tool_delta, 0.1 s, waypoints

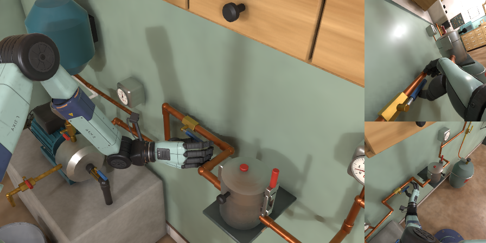R 45 731 763, 85 22 48, 52 -41 -75, 52, tips 14 14 125, 21 82 125, 4 81 125, -12 81 122, -28 84 110. Camera 1572, -1 65 76, 100 2 0

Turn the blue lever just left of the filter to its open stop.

R490493474501500502544t508468497i500524499m500525500r500522500l500518494
